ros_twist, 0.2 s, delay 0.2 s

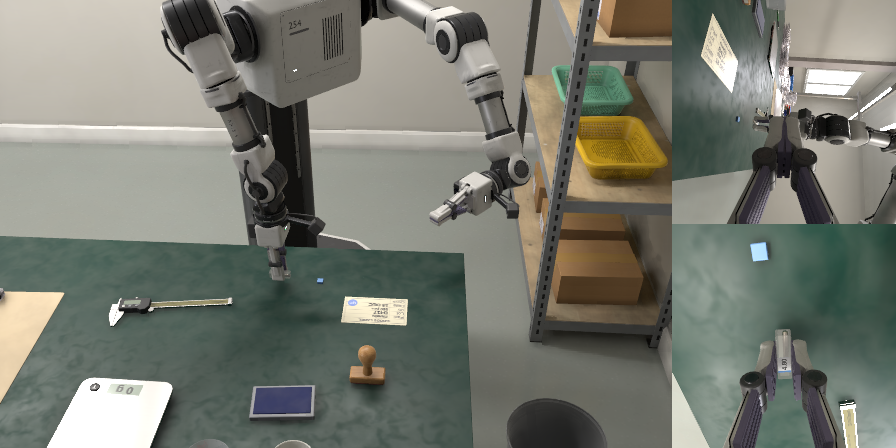R 473 -377 38, 2 3 -100, 66 -75 -1, 12. L 644 -93 128, 0 -100 -9, 0 -9 100, 0. Camera 1472 -970 957, -66 49 -57, 62 78 -4

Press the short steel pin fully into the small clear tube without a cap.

right_twist: {linear: {x: 0.001, y: -0.004, z: -0.019}, angular: {x: 0.00, y: 0.00, z: 0.00}}
right_gripper: {position: 0.008}
left_twist: {linear: {x: 0.000, y: 0.000, z: 0.000}, angular: {x: 0.00, y: 0.00, z: 0.00}}
left_gripper: {position: 0.000}
